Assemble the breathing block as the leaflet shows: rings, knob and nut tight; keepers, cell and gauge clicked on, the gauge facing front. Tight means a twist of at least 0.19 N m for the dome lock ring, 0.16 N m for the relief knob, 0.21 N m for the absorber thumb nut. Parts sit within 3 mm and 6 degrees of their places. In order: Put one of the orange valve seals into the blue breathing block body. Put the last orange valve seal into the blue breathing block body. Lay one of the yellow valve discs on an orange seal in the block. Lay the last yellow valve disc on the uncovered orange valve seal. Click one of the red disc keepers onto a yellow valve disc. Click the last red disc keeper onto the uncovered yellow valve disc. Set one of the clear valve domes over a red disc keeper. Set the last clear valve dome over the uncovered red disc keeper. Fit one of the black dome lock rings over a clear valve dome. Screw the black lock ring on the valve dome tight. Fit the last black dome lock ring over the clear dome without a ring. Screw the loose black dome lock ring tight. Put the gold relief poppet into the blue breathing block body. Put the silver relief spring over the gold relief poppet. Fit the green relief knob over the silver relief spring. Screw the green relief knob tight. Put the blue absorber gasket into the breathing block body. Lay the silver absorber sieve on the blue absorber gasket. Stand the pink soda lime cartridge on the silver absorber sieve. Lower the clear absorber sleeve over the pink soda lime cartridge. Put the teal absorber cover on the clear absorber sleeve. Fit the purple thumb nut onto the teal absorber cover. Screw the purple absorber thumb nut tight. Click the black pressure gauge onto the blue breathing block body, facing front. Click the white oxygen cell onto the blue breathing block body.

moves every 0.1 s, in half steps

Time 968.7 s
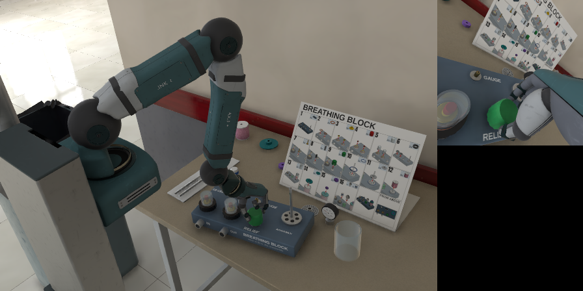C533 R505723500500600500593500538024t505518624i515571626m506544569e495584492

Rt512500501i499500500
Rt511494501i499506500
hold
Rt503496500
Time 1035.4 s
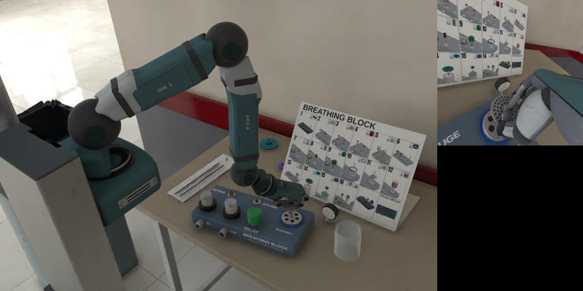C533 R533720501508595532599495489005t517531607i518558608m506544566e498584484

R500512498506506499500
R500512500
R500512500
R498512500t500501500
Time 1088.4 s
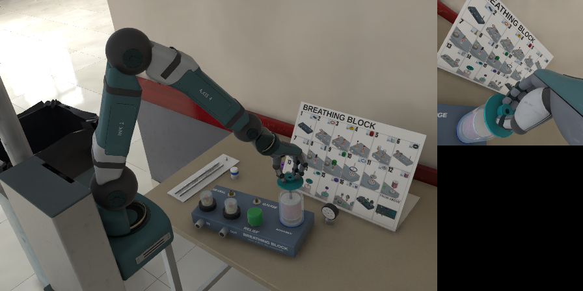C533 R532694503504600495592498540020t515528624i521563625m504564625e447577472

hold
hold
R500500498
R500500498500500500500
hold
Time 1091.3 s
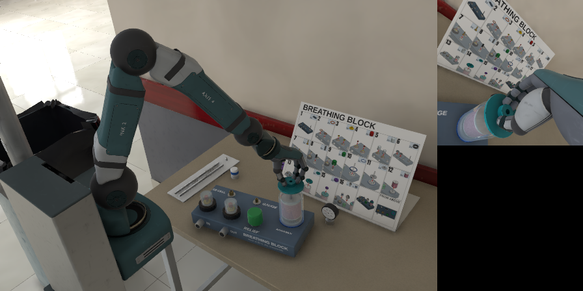C533 R532696502504600495592498539020t514528624i521563625m504564625e449578472

R500508500
R500510500
R500510500t502510498
R500512500
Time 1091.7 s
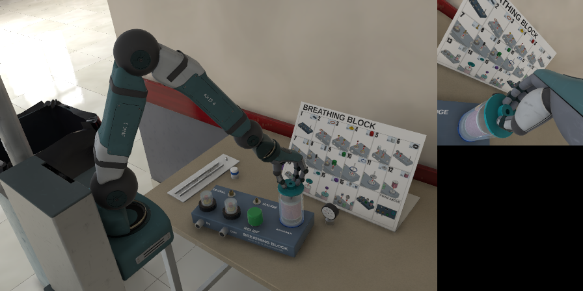C533 R532698502504600495592498539020t514528624i521563625m504564625e451578473

R500512500
R500510500
R500510500
R500510500
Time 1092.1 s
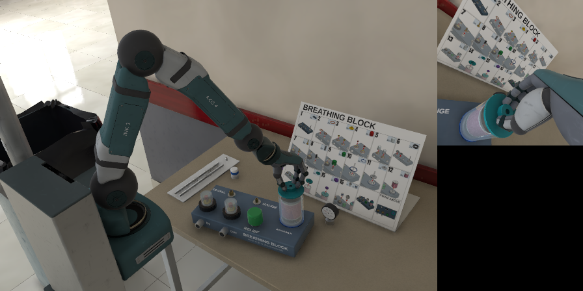C533 R532700502504600495592498540020t515528624i521563625m504564625e452579473

R500500500
hold
hold
hold
hold
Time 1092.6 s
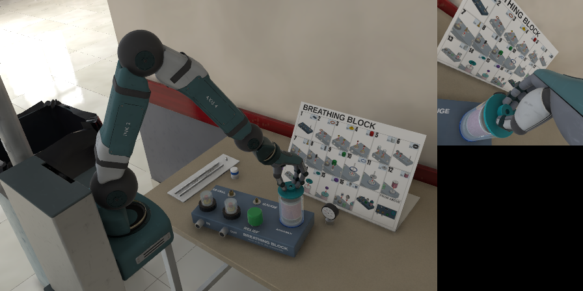C533 R532700502504600495592498540020t515528624i521563625m504564625e453579473

hold
hold
R500498500498498498500
R500498500496494497500
hold
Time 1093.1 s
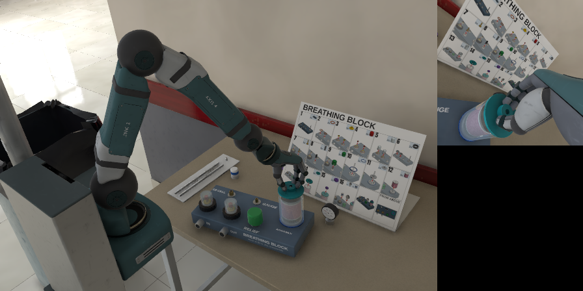C533 R532700502505600493591498542020t515528624i521563625m504564625e452579473

R500502500
R500504500
R500506500
R500506500
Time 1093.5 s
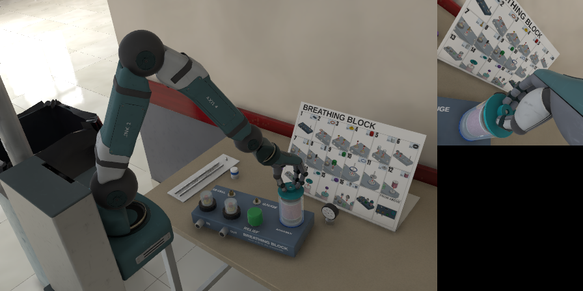C533 R532701502505600493591498542020t515528624i521563625m504564625e453579473

R500508500
R500510500
R500510500
R500510500
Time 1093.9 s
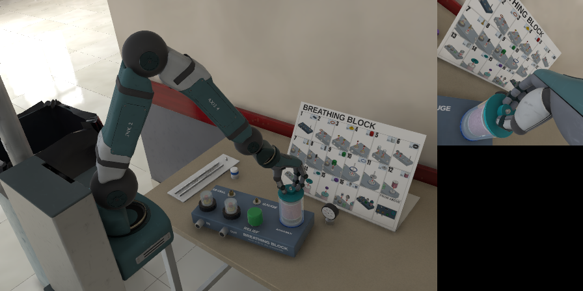C533 R532703502505600493591498542020t515528624i521563625m504564625e454580474

R500510500
R500510500
R500508500
R500506500
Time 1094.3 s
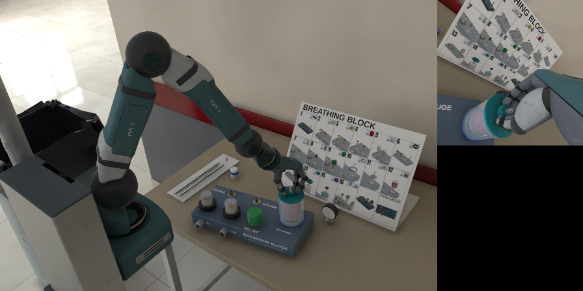C533 R532705502505600493591498542020t515528624i521563625m504564625e456581475

R500500500
hold
hold
hold
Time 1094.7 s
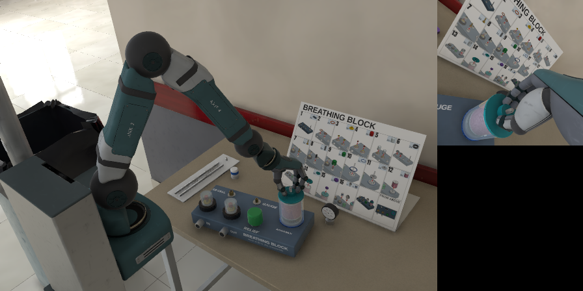C533 R532705502505600493591498542020t515528624i521563625m504564625e456581475

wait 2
Rt500508498i500496499
Rt500503500i500498500m500499500
R500498498t500499500i500501500m500501500
R500494500t500497500i500503500m500503500
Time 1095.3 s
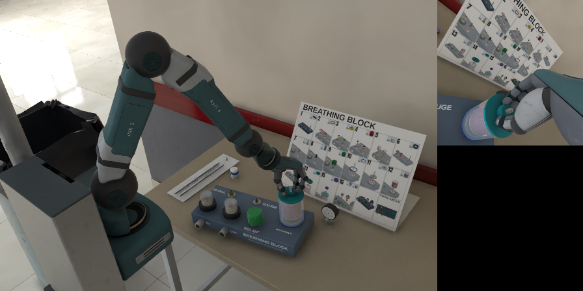C533 R532705502505600493591498542022t515527625i521564625m504565626e456581474

R500480502500498500500t500495500i500505500m500505500
R499464508t500490500i500511500m500511500
R495460534500492500500t500493500m500509500
R490464563500484500500t500497500i500505500m500504500
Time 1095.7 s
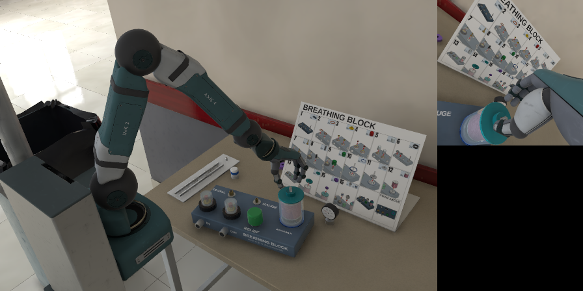C533 R531698507506600493589498546041t515518625i521574625m504575625e451579474

R483482580500482500500t500499500i500503500m500502500
R479498586502482502500t500498500i500502500m500502500
R474510587502482502500m500502500
R472516587504484503500i500502500m500502500
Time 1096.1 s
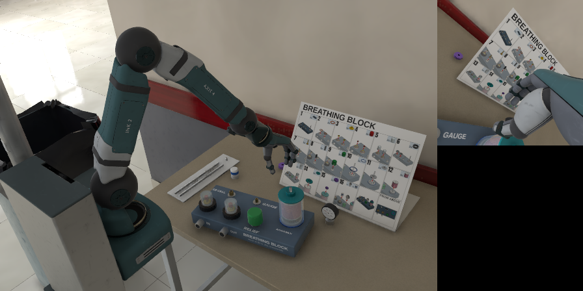C533 R526698524506600494582499557044t515517625i521576625m504577626e450579479

R472518589504484501500
R472518589504484501500t501498500i500502500m500502500
R470520586504484503500m500501500
R472520587502486502500m500501500
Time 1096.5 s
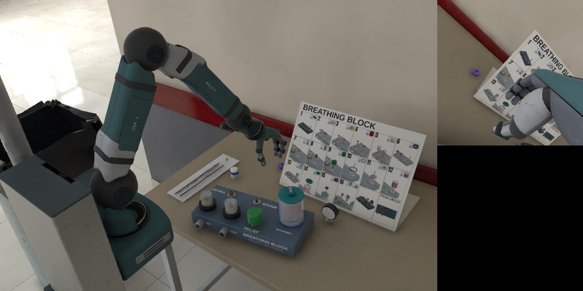C533 R520702542505600497575499566048t515516625i521578625m504578626e453582486

R476520587502486502500t500499500i500501500
R481524586504488503500t500499500m500501500
R493532582504492503500
R508538578502494502500
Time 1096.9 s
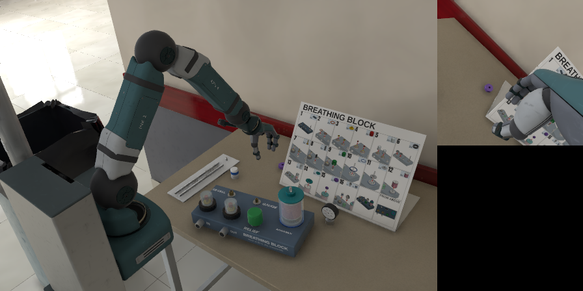C533 R518707557503600498570499572049t515515625i521579625m504579626e456588496

R523544572502496502500
R532548568
R537550564502500500500
R539550563504500501500
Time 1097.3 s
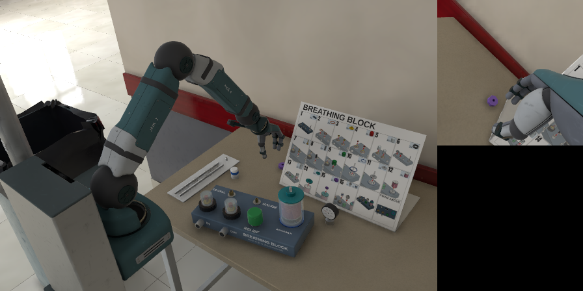C533 R525718574501600499568500573049t515515625i521579625m504579626e464599507

R539554561
R538556554502500500500
R534554540502502500500
R527552524
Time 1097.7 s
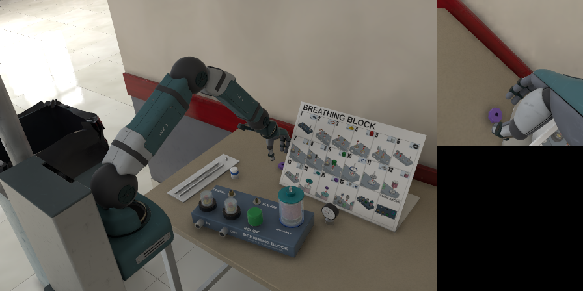C533 R532730584500600500569500573049t515515625i521579625m504579626e471613515

R519542509
R514532502500502500500
R508516499
hold
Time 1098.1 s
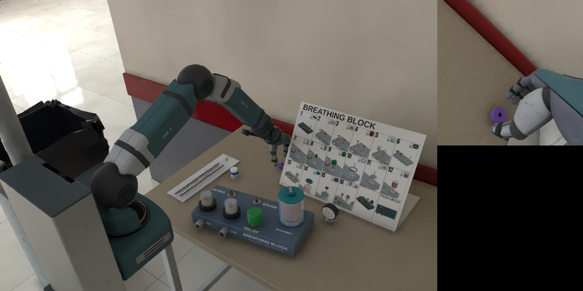C533 R534735585500600500569501572049t515515625i521579625m504579626e474620518

hold
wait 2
Ri500501500
Rt500497500i499504501m500495498
Rt500489501i498513502m501479487
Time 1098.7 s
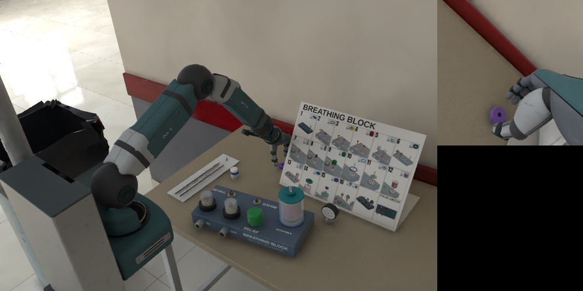C533 R534735585500600500569500572050t515514625i521580625m504578625e474620518

Rt500480500i496521500m502467468
Rt500477499i495520498m502472458
Rt500483498i496514497m502485466
hold
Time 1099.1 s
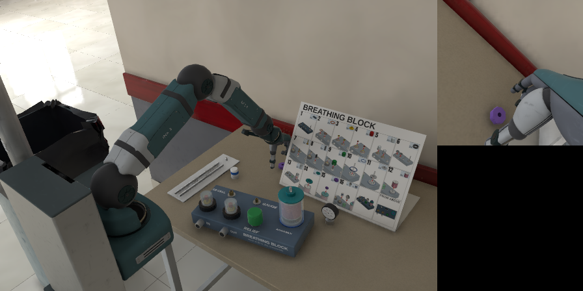C533 R534735585500600500569500572065t515494624i517602625m506545589e474620518

Rm500498493
Rm500500495
hold
hold
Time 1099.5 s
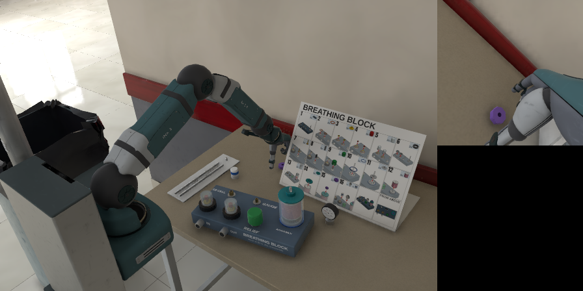C533 R534735585500600500569500572071t515488623i515604624m506544575e474620518

hold
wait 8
Rt500510501i500493501
R500502500i500488501
R502504498t500514501i500488501
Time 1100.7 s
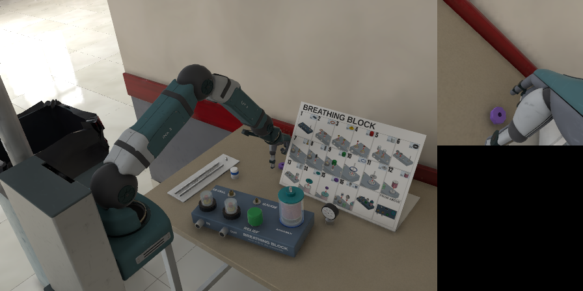C533 R534735585500600500569500572057t515497624i515594627m506544575e474620518

R502508498t500514500i500493499
R502510498t500514500i500493499
R502512500t500514500i500490499
R502512500t500511500i500489500
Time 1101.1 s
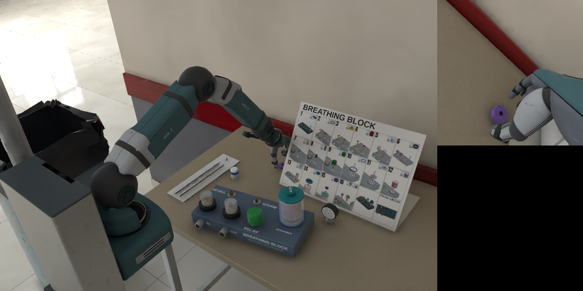C533 R535737585500600500569500572038t515511624i515585625m506544575e474621518

R500512500t500504500i500494500
R500512498t500502500i500495500
R500510498t500502500i500496500
R500510500t499500500i500498500
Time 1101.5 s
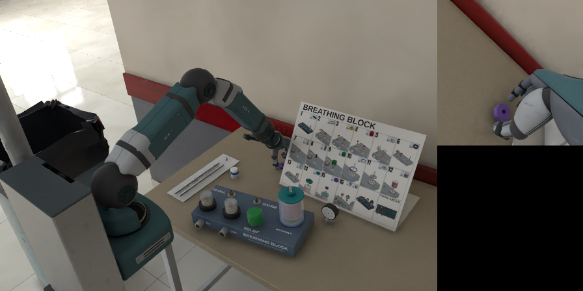C533 R535740585500600500569500572028t515517624i515577625m506544575e475623518

R500512500t500505499i500494499m500500497
R500512500t500501500i500498500m500500499
Rt500505500i500494500m500500498
Rt500499501i500502501m500500502
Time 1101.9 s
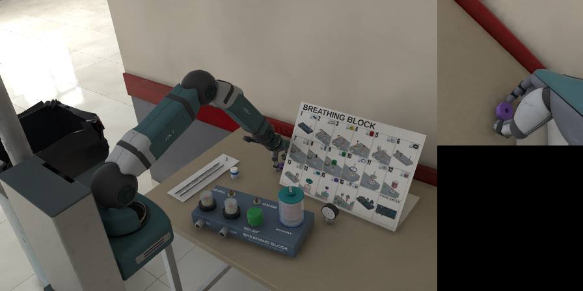C533 R535742585500600500569500572024t515519624i515573625m506544573e475625519

hold
R500500500t500498500
Rt500501500i500499500
hold
Rt500502500
Rt500506500i500494500
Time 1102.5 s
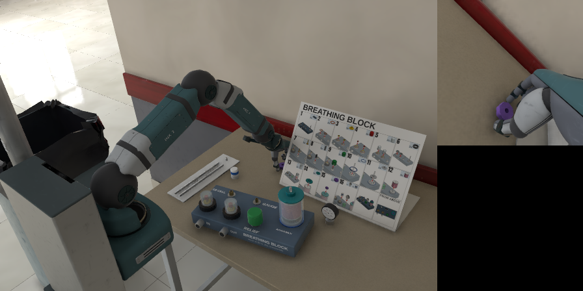C533 R535742585500600500569500572024t515520625i516574626m506544575e475625519

hold
Rt500505500i500494500
Rt500505500i500494500
Rt500501499i500497499
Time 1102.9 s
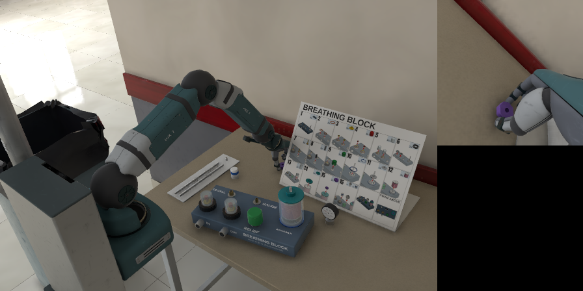C533 R535742585500600500569500572016t515525625i516568626m506544575e475625519

Rt500505499i500494498m500500498
Rt501508498i501492498m500500497
hold
Rt501509498m500500497
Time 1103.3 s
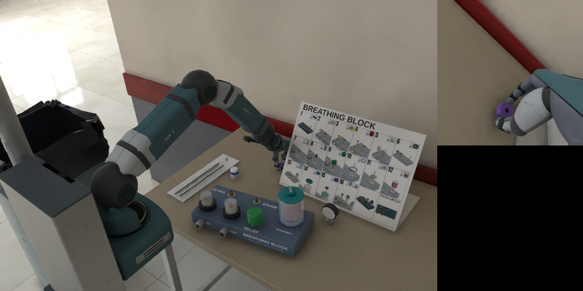C533 R535742585500600500569500572015t515525624i516567625m506544572e475625519

Rm500500497
Ri500492498m500500497
Rm500500497
hold
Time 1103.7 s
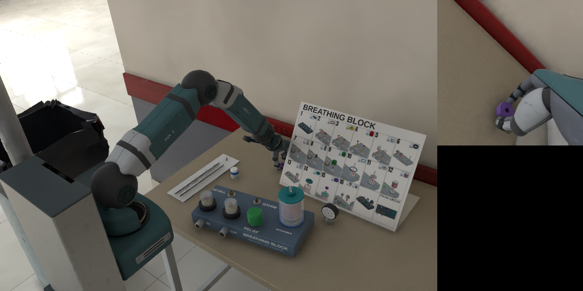C533 R535742585500600500569500572015t515526624i515567626m506544569e475625519

Ri501492498m500500497
hold
R502498500t500507499m500500497
R502496500
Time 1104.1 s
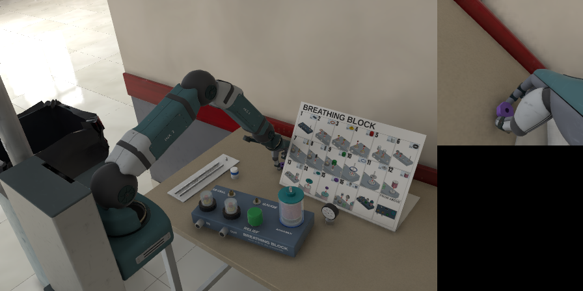C533 R535742585500600500569500572015t515525624i515567625m507544565e475625519

R500492500m500500497
R500486500
R500482500
R498480500
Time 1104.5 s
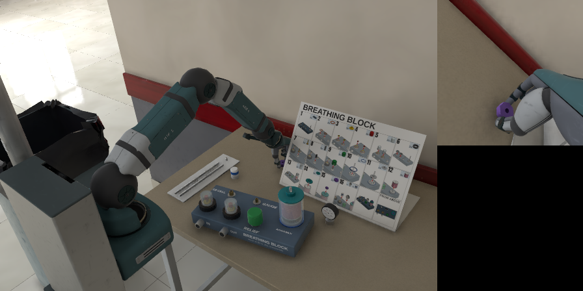C533 R535739585500600500569500572015t515525624i515567625m507544563e475623518

R498482500
hold
hold
hold
R500498500
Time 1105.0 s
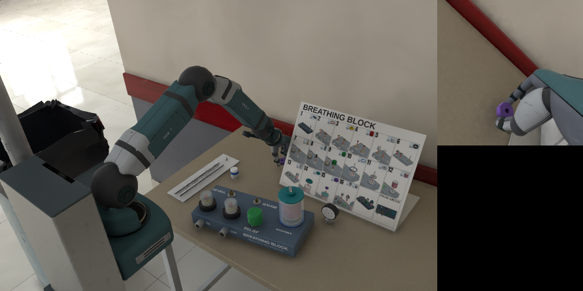C533 R535737585500600500569500572015t515525624i515567625m507544563e474621518

R493486493
R482470485
R472450473
R465438466
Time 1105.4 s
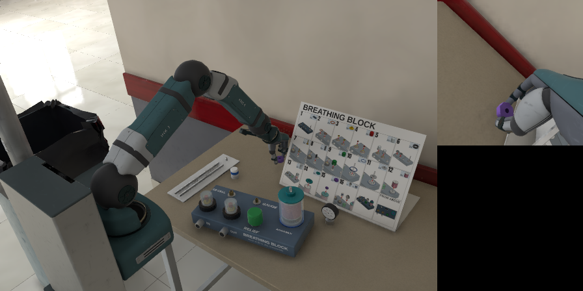C533 R531731582500600500569500572015t515525624i515567625m507544563e472614515

R464434458500502500500
R465438452
R468440444500504502500
R471442441498504502500
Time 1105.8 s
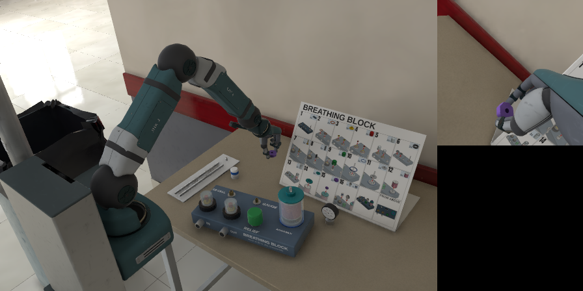C533 R524718572500600501571499571015t515525624i515567625m507544563e465599507

R473444439498504502500
R473446437498506500500
R476446436500506500500t500508498m500501500
R480450432500508502500
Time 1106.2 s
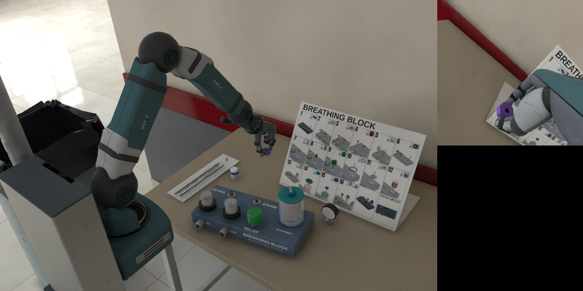C533 R519706559501600501573499568015t515525624i515567625m507544563e457588496

R491458426498510502500
R504468420498514502500
R515476415500516502500
R521482414500518500500
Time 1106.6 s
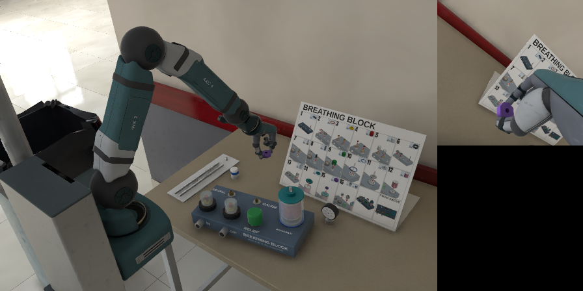C533 R518699545500600500579500562015t515525624i515567625m507545563e451581486

R525486415498518500500
R528486413498520500500
R528486413498520500500
R526488411498520500500
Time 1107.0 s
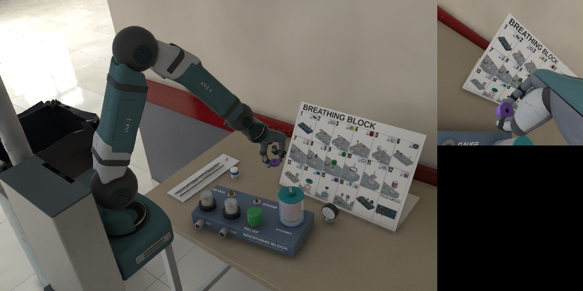C533 R524695525500600500587500549015t515525624i515567625m507545563e448578478

R528488411498520500500
R528490413500520500500
R526496423500520500500
R522502435500516500500
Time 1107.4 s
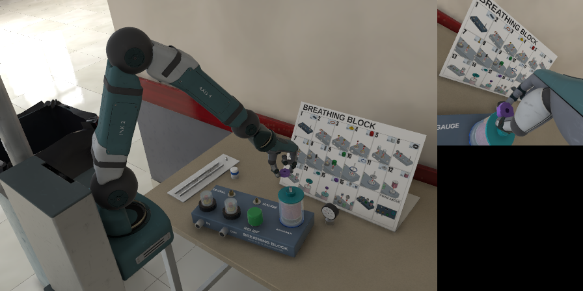C533 R530693508500600501594499535015t515525624i515567625m507545563e447577473

R515512456498510500500
R508518473
R504514486498502500500
hold
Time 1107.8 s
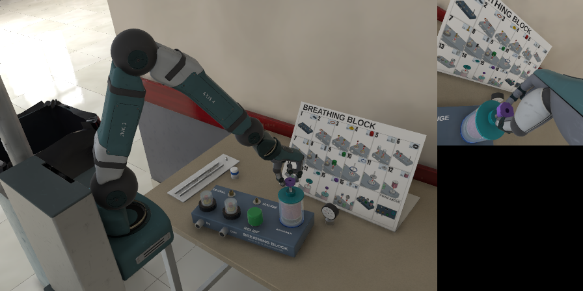C533 R532696502500600500595500531015t515525624i515567625m507545563e450578472

hold
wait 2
R500502500
R500504498
R500506498
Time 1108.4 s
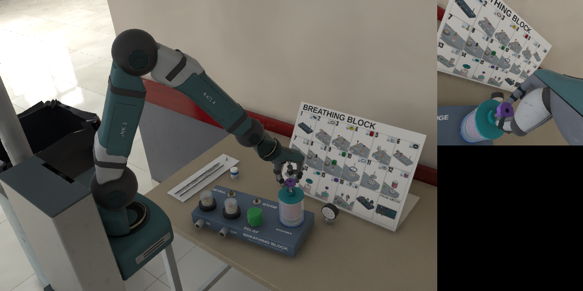C533 R532697502500600500595500531015t515525624i515567625m507545563e450578472

R500506500
R500506500
R500504500
R500504500
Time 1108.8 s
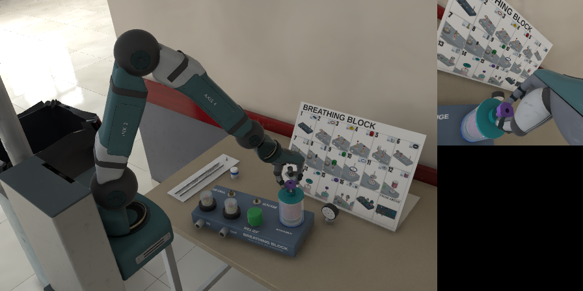C533 R532698502500600500595500531015t515525624i515567625m507545563e451578472

R500504500
R500504500
R502504500
R500506500
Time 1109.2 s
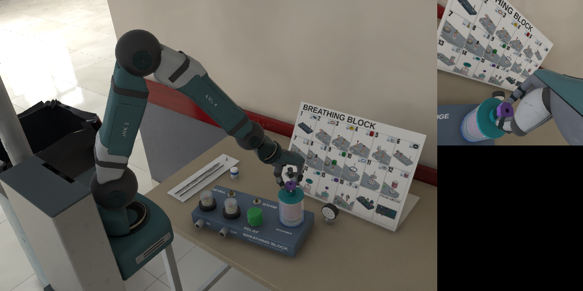C533 R532699502500600500595500531015t515525624i515567625m507545563e452579473

R500506500
R500506500
R500506500
R500508500
